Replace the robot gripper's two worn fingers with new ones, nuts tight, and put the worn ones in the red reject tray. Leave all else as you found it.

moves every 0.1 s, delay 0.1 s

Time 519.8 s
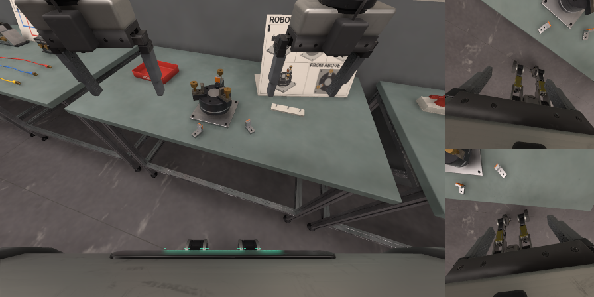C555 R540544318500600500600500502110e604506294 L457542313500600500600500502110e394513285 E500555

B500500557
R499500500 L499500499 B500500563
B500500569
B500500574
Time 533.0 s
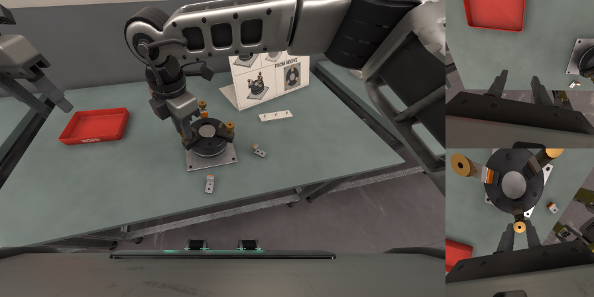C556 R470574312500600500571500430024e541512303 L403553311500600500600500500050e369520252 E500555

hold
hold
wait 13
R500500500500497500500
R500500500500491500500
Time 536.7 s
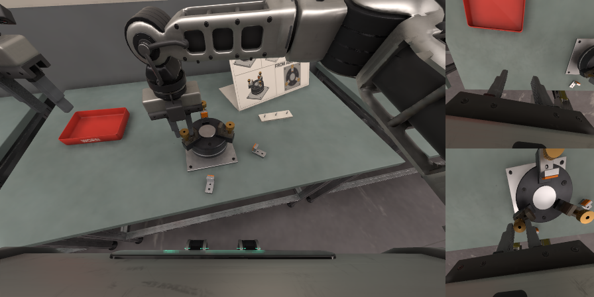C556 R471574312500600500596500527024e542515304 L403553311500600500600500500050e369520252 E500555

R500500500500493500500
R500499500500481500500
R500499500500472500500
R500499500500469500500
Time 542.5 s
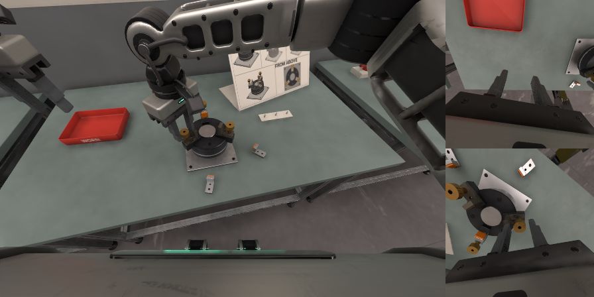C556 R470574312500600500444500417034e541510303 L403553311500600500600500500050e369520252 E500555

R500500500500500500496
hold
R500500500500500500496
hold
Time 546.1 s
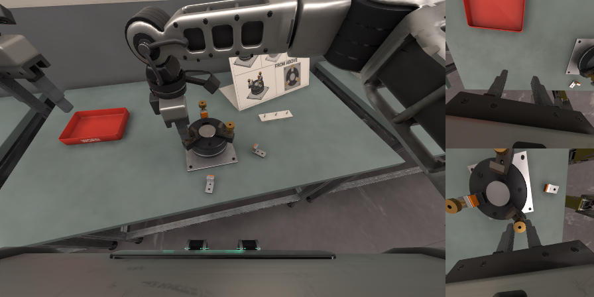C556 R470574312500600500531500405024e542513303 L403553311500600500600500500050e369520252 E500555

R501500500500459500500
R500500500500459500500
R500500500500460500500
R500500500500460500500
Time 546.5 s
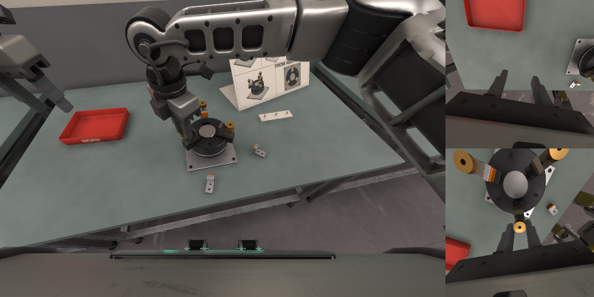C556 R471574312500600500579500439024e542515304 L404553311500600500600500500050e369520252 E500555

R500500500500460500500
R500500500500460500500
R500500500500460500500
R500500500500460500500
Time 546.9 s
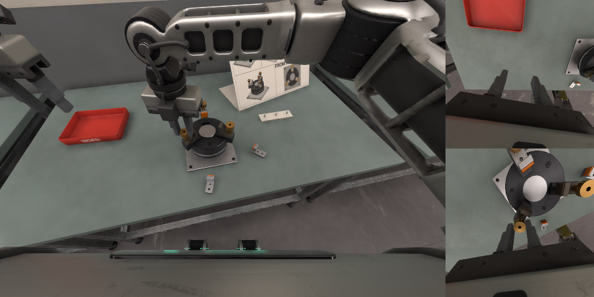C556 R470574312500600500600500494024e542516304 L403553311500600500600500500050e369520252 E500555

R500500500500460500500
R500500500500460500500
R500500500500459500500
R500500500500459500500
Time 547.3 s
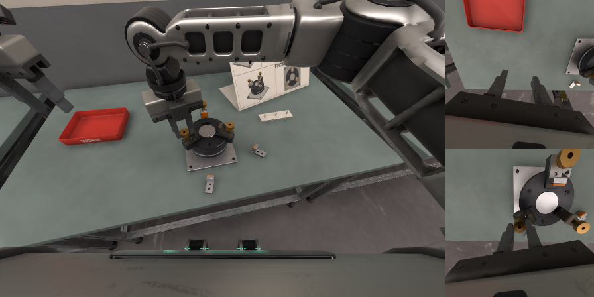C556 R471574312500600500586500551024e542517304 L403553311500600500600500500050e369520252 E500555

R500500500500469500500
R500500500500485500500
hold
hold
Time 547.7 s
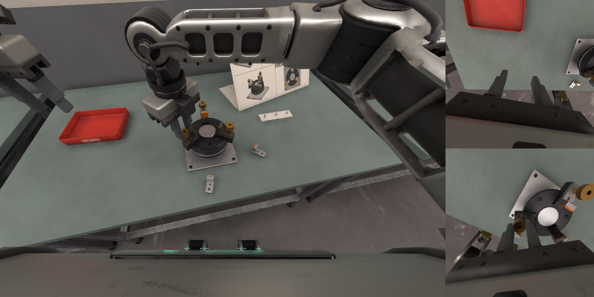C556 R471574312500600500556500583024e542518304 L403553311500600500600500500050e369520252 E500555

hold
hold
R500499500
hold
R500498500
R500500500
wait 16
R500500500500500500515
R500500500500500500514
hold
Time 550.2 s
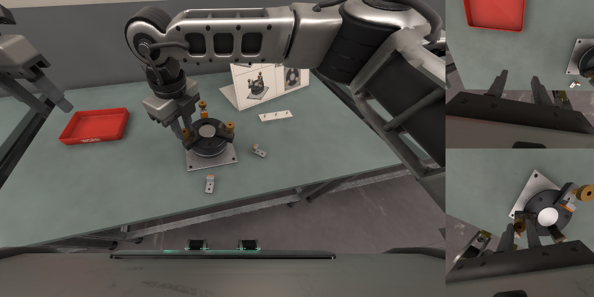C556 R471574312500600500556500583024e542518304 L403553311500600500600500500050e369520252 E500555

hold
hold
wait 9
R500500500500506500500
R500500500500518500500
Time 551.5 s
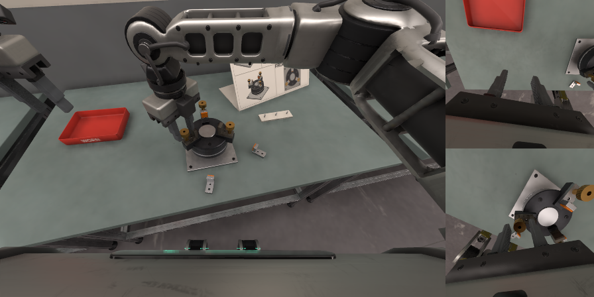C556 R471574312500600500557500582038e542518304 L403553311500600500600500500050e369520252 E500555

R500500500500527500500
R500500500500531500500
R500500500500531500500
R500500500500531500500
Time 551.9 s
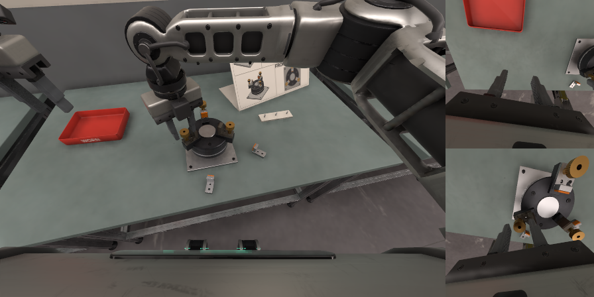C556 R471574312500600500587500549038e542518304 L403553311500600500600500500050e369520252 E500555

R500500500500531500500
R500500500500531500500
R500500500500531500500
R500500500500531500500
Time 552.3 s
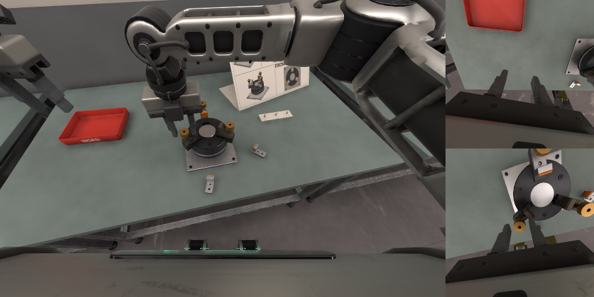C556 R471574312500600500599500510038e542517304 L403553311500600500600500500050e369520252 E500555

R500500500500531500500
R500500500500531500500
R500500500500531500500
R499500500500531500500
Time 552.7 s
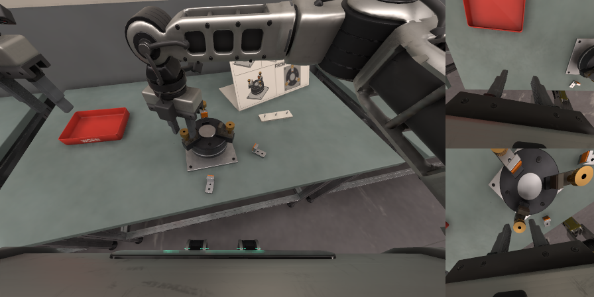C556 R471574312500600500594500465038e542516304 L403553311500600500600500500050e369520252 E500555

R499500500500531500500
R500500501500531500500
R501500501500531500500
R501500500500532500500
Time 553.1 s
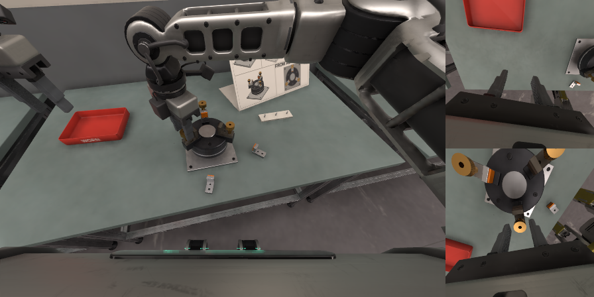C556 R470574312500600500568500427038e542516304 L403553311500600500600500500050e369520252 E500555

R500500500500531500500
R500500500500531500500
R500500500500531500500
R500500500500531500500
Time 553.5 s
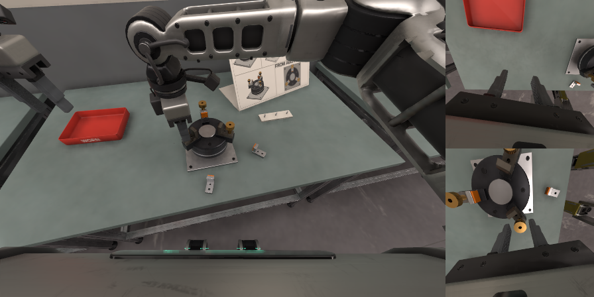C556 R470574312500600500527500404038e542515304 L403553311500600500600500500050e369520252 E500555

R499500500500531500500
R499500499500531500500
R500500499500531500500
R500500500501531500500
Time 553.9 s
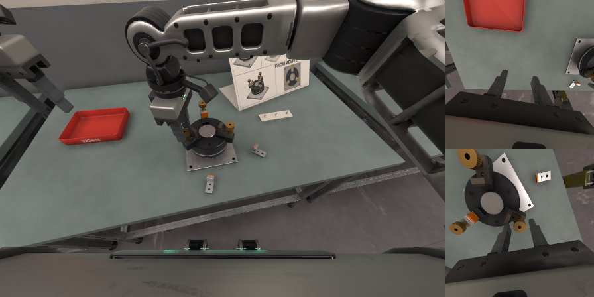C556 R470574312500600500481500402038e542514303 L403553311500600500600500500050e369520252 E500555

R500500501501531500500
R500500500500525500500
R501500500500513500500
R501500500500504500500
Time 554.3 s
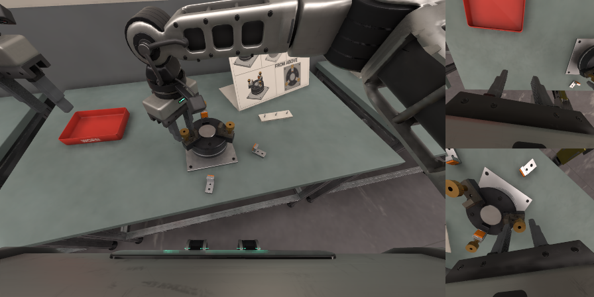C556 R470574312500600500445500417038e542513303 L403553311500600500600500500050e369520252 E500555

hold
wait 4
R500500500500500500496
hold
R500500500500500500496
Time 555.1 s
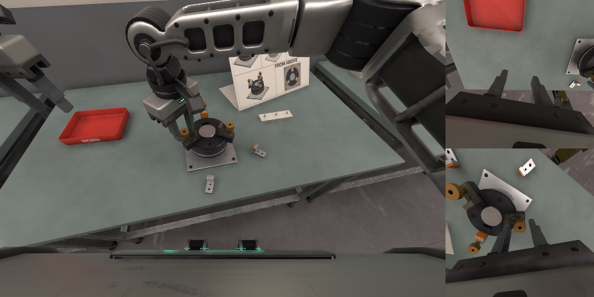C556 R470574312500600500444500417036e542512303 L403553311500600500600500500050e369520252 E500555

R500500500500500500496
R499500500500500500496
R499500500500500500496
R500500500500500500496
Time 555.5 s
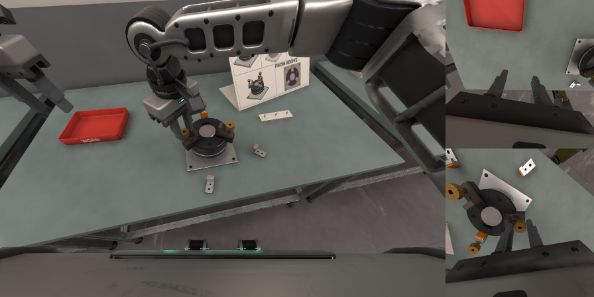C556 R470574312500600500444500417028e542513303 L403553311500600500600500500050e369520252 E500555

R501500500500500500496
R500500500500500500496
hold
R500500500500500500496
hold
hold
R500500500500500500505
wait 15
R500500500500492500500
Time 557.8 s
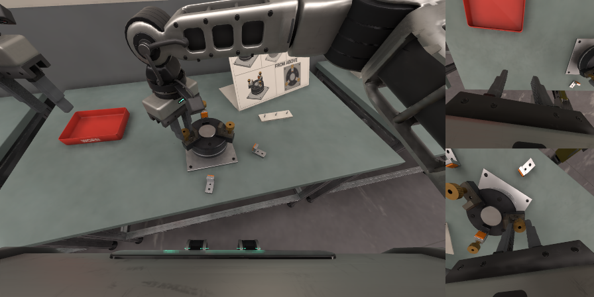C556 R470574312500600500444500417024e542513303 L403553311500600500600500500050e369520252 E500555

R500500500500477500500
R500500500500465500500
R500500500500460500500
R500500500500460500500
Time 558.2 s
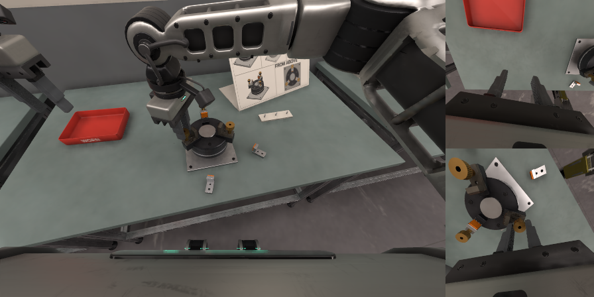C556 R470574312500600500478500403024e542513303 L403553311500600500600500500050e369520252 E500555

R500500500500460500500
R500500500500460500500
R501500500500460500500
R501500500500460500500
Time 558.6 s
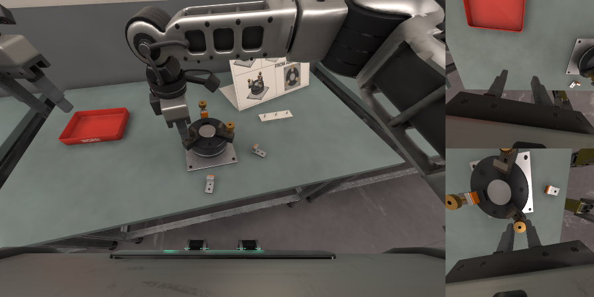C556 R470574312499600500536500407024e542515304 L403553311500600500600500500050e369520252 E500555

R501500500500459500500
R500500500500459500500
R500500500500460500500
R500500500500460500500
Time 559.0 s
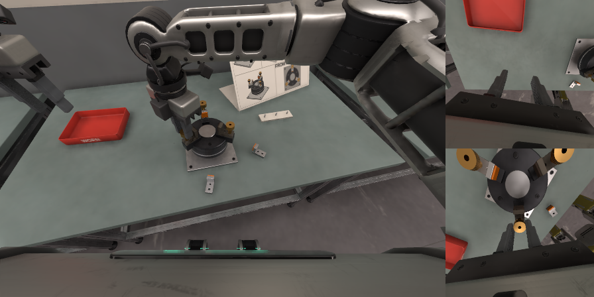C556 R470574312499600500583500444024e542517304 L404553311500600500600500500050e369520252 E500555

R500500500500460500500
R501500500500460500500
R501500500500460500500
R501500500500460500500
